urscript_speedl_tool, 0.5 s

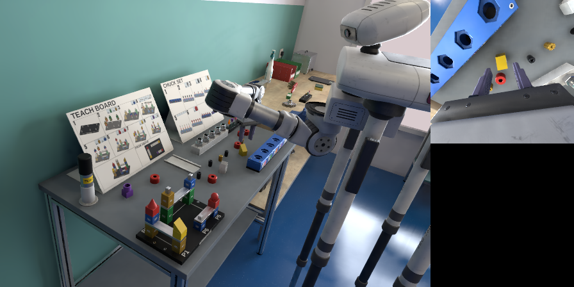R 216 605 1236, -1 100 -1, -85 -1 -53, 46. Base. Camera 1579, 6 47 88, 99 -12 0

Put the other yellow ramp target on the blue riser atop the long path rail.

speedl(in_tool([0.000, -0.003, 0.007, 0.00, 0.00, 0.00]), a=5)
rq_move(149)
set_base([0.000, 0.000, 0.000])
